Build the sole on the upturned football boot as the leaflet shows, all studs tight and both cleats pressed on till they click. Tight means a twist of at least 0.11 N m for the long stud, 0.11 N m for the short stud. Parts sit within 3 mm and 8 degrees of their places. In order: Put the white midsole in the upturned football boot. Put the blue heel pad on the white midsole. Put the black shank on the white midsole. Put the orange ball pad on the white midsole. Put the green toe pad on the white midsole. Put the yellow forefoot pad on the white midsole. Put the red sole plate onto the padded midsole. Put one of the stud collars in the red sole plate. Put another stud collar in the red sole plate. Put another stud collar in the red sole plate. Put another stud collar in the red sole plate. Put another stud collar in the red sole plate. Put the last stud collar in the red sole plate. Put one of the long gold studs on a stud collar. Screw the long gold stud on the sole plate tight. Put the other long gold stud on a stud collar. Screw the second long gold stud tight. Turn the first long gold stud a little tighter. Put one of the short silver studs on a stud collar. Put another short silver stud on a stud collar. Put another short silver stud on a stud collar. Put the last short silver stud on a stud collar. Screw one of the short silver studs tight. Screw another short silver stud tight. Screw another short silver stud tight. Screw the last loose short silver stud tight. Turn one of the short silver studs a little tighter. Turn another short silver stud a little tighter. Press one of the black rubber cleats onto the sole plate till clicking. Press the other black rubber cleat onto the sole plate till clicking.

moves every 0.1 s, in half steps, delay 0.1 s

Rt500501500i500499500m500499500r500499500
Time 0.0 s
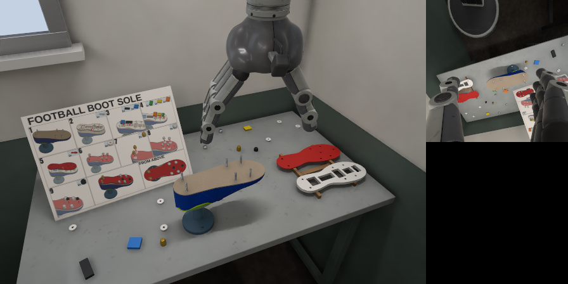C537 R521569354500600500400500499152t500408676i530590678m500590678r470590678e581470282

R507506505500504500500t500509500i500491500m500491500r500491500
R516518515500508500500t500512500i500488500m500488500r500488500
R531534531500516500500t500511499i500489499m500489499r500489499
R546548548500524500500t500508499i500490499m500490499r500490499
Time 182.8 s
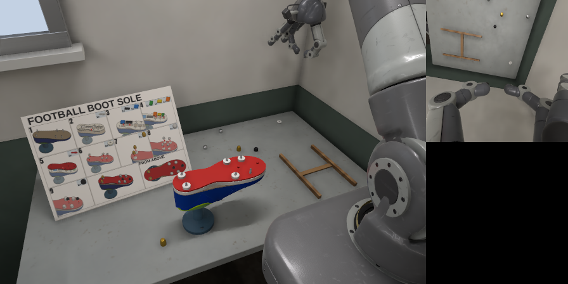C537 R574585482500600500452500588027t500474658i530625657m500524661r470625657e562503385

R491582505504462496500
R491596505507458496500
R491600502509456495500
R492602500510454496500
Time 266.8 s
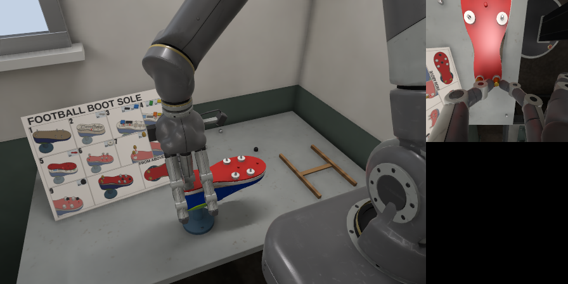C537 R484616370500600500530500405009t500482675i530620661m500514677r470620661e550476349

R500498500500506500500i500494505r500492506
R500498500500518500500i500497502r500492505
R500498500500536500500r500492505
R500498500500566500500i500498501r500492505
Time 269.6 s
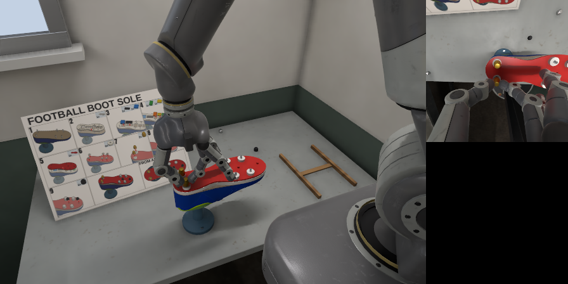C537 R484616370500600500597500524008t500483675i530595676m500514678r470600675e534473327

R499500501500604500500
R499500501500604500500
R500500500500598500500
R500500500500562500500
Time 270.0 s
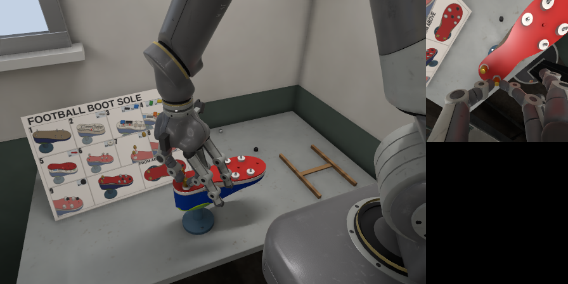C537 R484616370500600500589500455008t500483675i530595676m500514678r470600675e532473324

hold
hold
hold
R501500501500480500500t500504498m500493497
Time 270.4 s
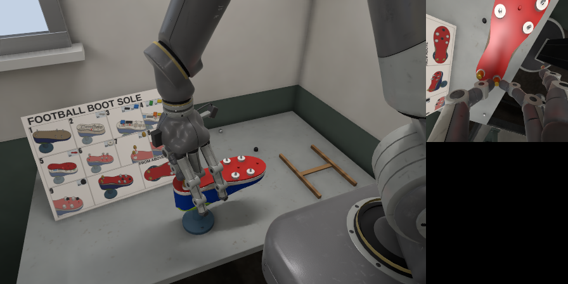C537 R484616370500600500566500425007t500483675i530595676m500514678r470600675e531474322

R501500501500456500500t500499500m500499500
R501500501500428500500t500498500m500501500
R501500501500406500500t500497500m500503500
R500500503500396500500t500497500m500503500
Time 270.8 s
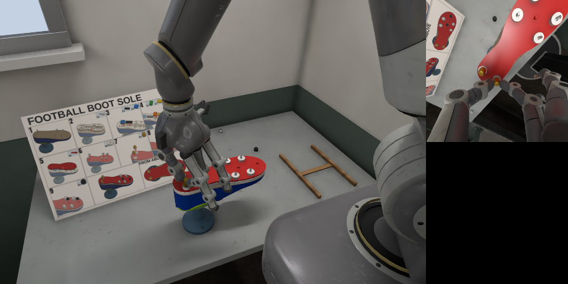C537 R484616370500600500582500442009t500482675i530595676m500515678r470600675e532473324

R500500503500394500500
R501500501500394500500t500499500
R500500500500394500500i500513493m500502500r500511493
R500500500500396500500i500517491r500518488
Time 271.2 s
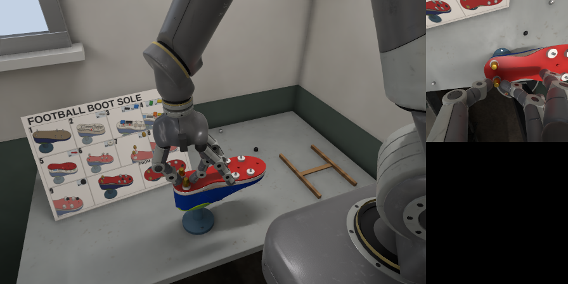C537 R484616370500600500596500528016t500479676i530595676m500518678r470600675e534473327

R499500501500396500500t500499500i500517490r500519487
R500500500499394501500i500515490r500514489
R500500500499394501500i500513490r500509493
R500500500500394500500i500510492
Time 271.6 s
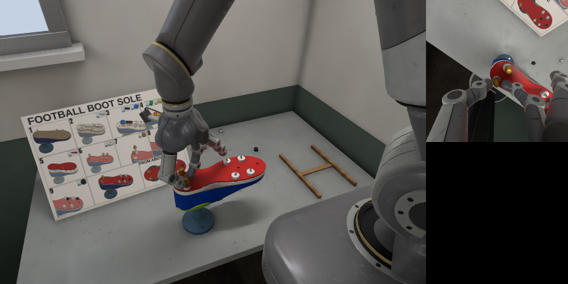C537 R484616370500600500546500589018t500479676i530614665m500519678r470619662e537473330

R497500500500396500500r500503497
R497500500500396500500
R500500500500394500500r500501499
R500500500500394500500i500501499r500503497
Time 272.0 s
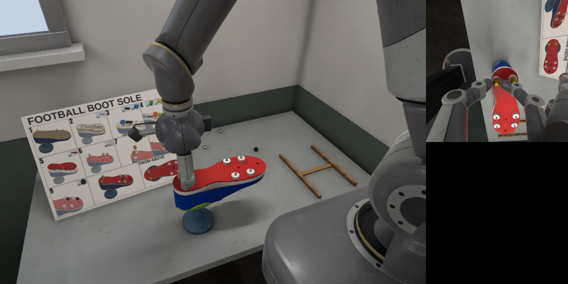C537 R484616370500600500477500597017t500478676i530623658m500518678r470623659e539473333

R500500500499394499500r500503497
R500500500499396499500r500504496
R500500500500396500500r500503497
R500500500500394500500r500503497
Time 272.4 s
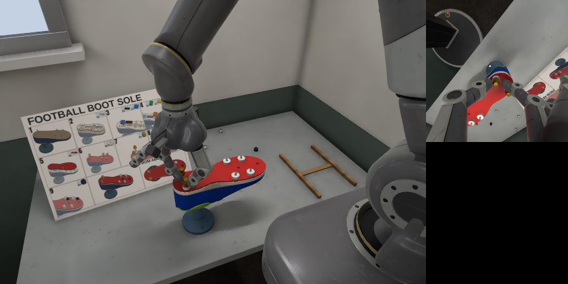C537 R484616370500600500413500550018t500478676i530624657m500519678r470620661e541473337

R501500499500394500500
R500500500500396500500
R501500499500396500500r500503497e516504523
R501500499500394500500r500503497
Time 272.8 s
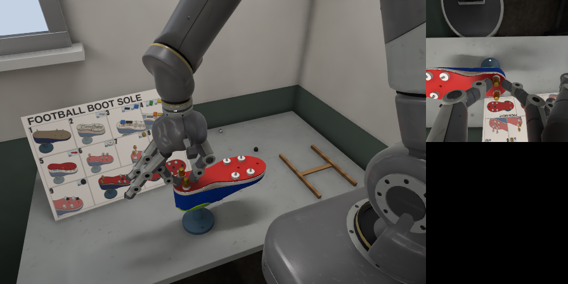C537 R484616370500600500404500471018t500478676i530624657m500519678r470619662e544474340

R503500500500394500500r500503497
R500500500500396500500r500503497
R500500500500396500500
R500500500500396500500r500505496
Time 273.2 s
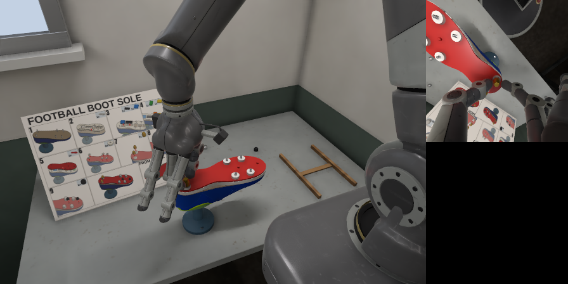C537 R484616370500600500464500407018t500478676i530624657m500519678r470616664e547475345

R501500499500402500500r500506495
R501500499500440500500
R500500500500480500500r500505496
Rr500505496
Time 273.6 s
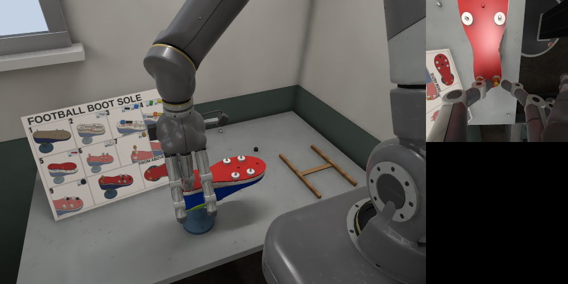C537 R484616370500600500527500404018t500478676i530624657m500519678r470619662e550476349

Rr500505496
Rt500504500m500496500r500503497
Rm500495500
Rt500504500m500495500
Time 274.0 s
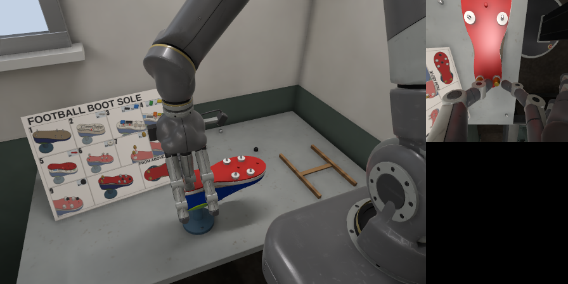C537 R484616370500600500530500405017t500479676i530624657m500519678r470623658e550476349

Rt500504500m500495500
Rt500501500m500497499
R500500500500502500500t500504498i500497503m500492496r500497503
R500500500500506500500t500507497i500493506m500487494r500493506
R500500500500518500500t500509496i500493506m500486494
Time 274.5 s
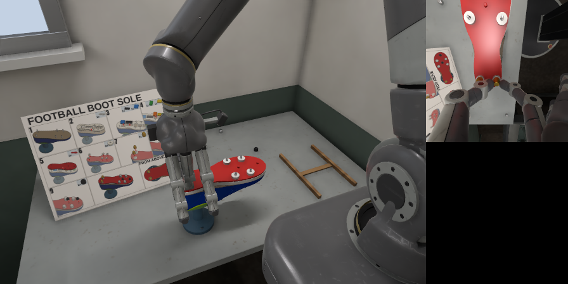C537 R484616370500600500530500404010t500482676i530624657m500515678r470624657e550476349

R500500500500536500500i500492506m500486494r500492506
R500500500500566500500i500492506r500492506
R500500500500592500500i500492506r500492506
R500500500500604500500i500492505r500492505
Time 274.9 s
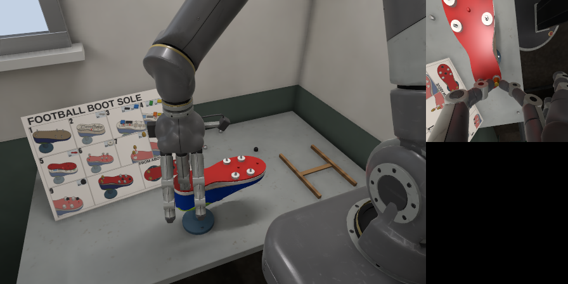C537 R484616370500600500500500400008t500483675i530615665m500513677r470615665e549475348

R500500500500606500500i500492505m500487495r500492505
R499500499500606500500t500509497i500492505r500492505
R499500499500606500500i500492505r500492505
R499500499500606500500i500492504r500493504
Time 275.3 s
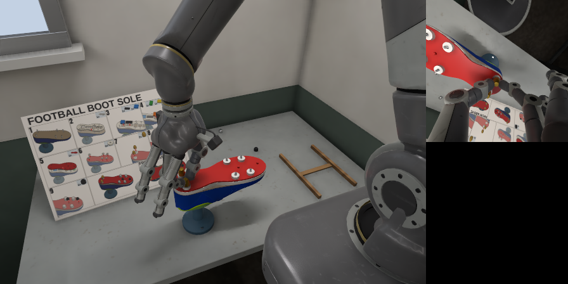C537 R484616370500600500428500431008t500482675i530605671m500513677r470605671e545474343

R500500500500606500500
R499500499500604500500
R499500499500604500500i500496501
R499500499499606501500
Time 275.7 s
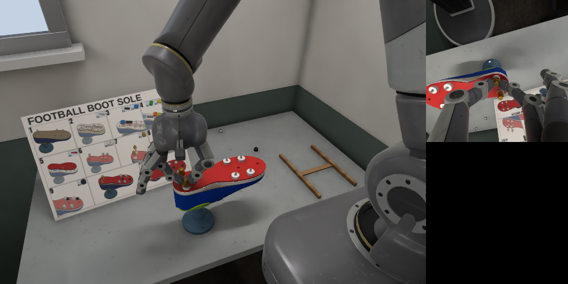C537 R484616370500600500400500504008t500482676i530597675m500513677r470599675e542474339

R499500499499606501500
R499500499500606500500
R499500499500606500500
R499500499500606500500
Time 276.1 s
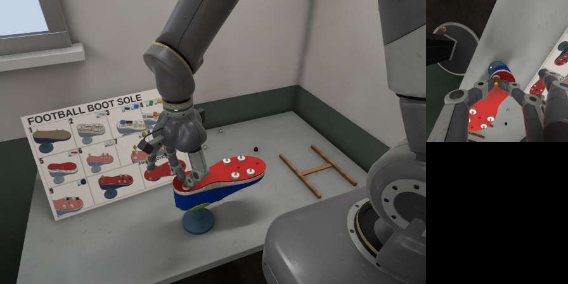C537 R484616370500600500428500569008t500482676i530594676m500513677r470599675e540473336

R499500499500604500500
R497500500500604500500
R497500500500606500500
R499500499500606500500
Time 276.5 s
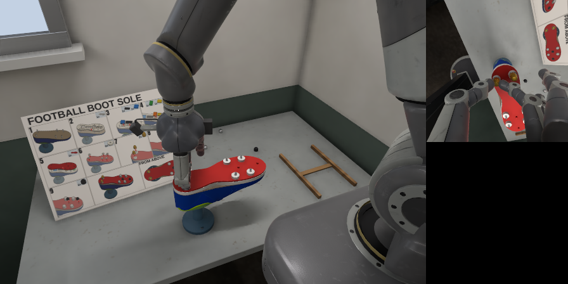C537 R484616370500600499500501600008t500483675i530594676m500513678r470599675e538473332

R499500499503606500500
R499500499501606499500
R497500500500604500500
R497500500500606500500
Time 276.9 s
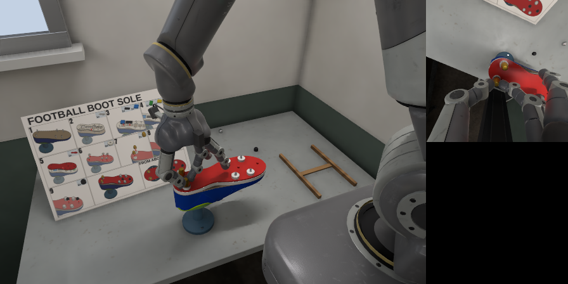C537 R484616370500600500573500568007t500483675i530594676m500513678r470599675e535473329

R499500499501606501500
R499500499501606501500
R499500499500606500500
R500502500499604499500
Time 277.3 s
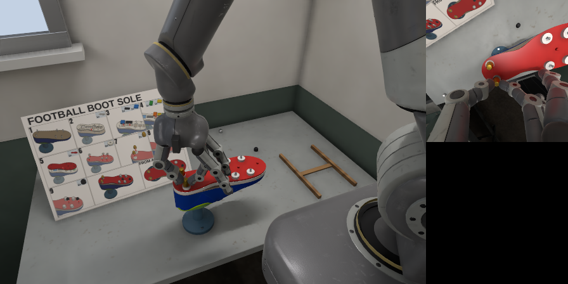C537 R484616370499600500599501483007t500483675i530594676m500514678r470599675e533473325

R500500500500598500500
R500500500501560499500
R500500500500520500500
R500500500500502500500
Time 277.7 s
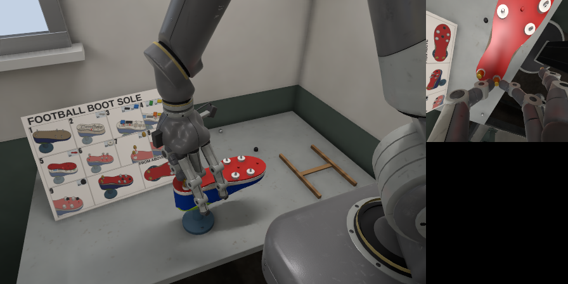C537 R484616370500600500567500426007t500483675i530594676m500514678r470599675e531474322

hold
hold
R500500500500480500500t500506497m500490496r500499500
R501502501500456500500t500502499m500497499
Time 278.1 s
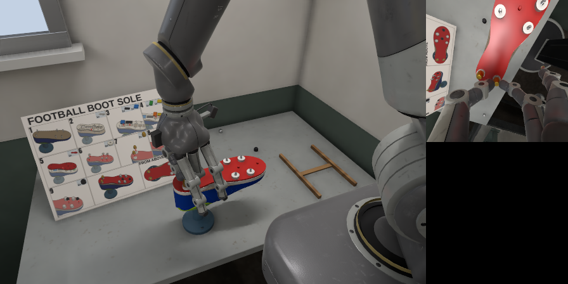C537 R484616370500600500566500425007t500483675i530594676m500514678r470599675e531474322

R501502501500428500500t500499500m500501500r500501500
R501500501500406500500t500498500m500502500r500501500
R501500501500396500500t500497500m500503500
R500500500500394500500t500497500
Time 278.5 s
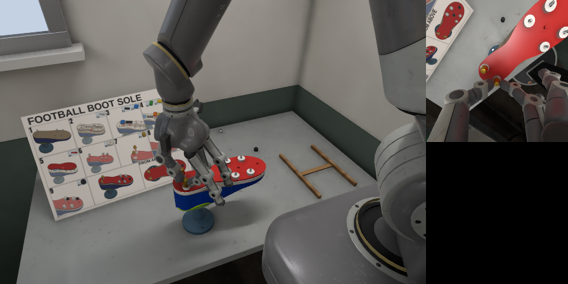C537 R484616370500600500591500458010t500482675i530594676m500515678r470599675e532473325

R499500501500394500500t500497500i500504498m500503500r500503498
R500500503500394500500t500499500i500513494r500511493
R501500501499394501500i500520489r500515491
R500500500499396501500r500516489
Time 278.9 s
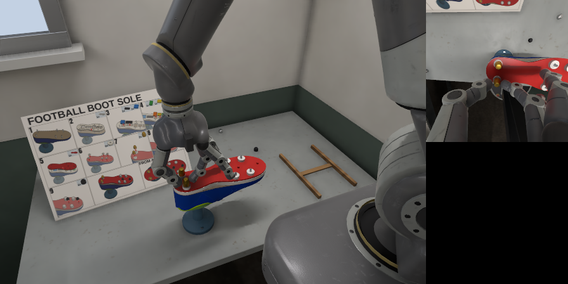C537 R484616370500600500588500547017t500479675i530598674m500518678r470602673e535473328

R500500500500396500500i500515490r500514490
R500500500500394500500t500499500i500511492r500510492
R500498500500394500500i500509493r500507494
R500498500500396500500i500505495r500503497
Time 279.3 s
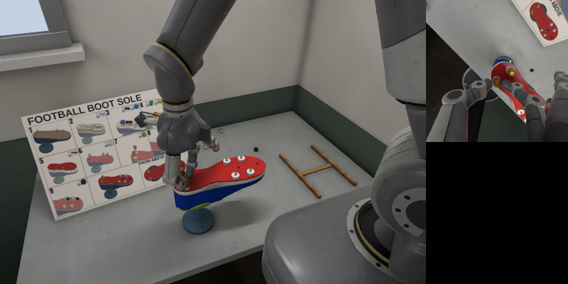C537 R484616370500600500527500596017t500479675i530619662m500519678r470621660e537473331

R500500500500396500500i500503497r500503497
R499502501499394499500r500504496
R499502501499394499500m500502500
R500500500500396500500
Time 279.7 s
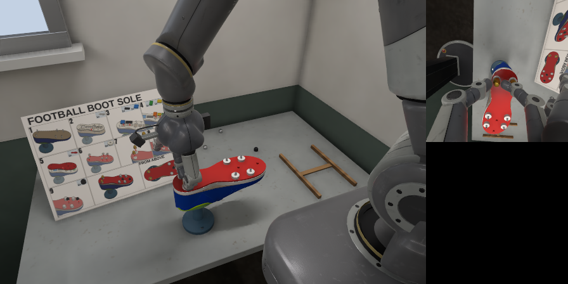C537 R484616370500600500449500586017t500478676i530624657m500518678r470621660e539473335

R501498499500396500500r500503497
R501498499500394500500i500501500
R499500499500394500500
R500500500500394500500r500503497
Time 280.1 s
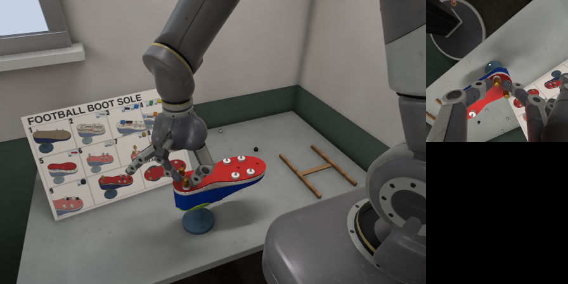C537 R484616370500600500402500522019t500478676i530625657m500520678r470621661e542473338

R500500500500396500500
R500500500500396500500
R501502499500394500500r500503497
R501502499499394499500
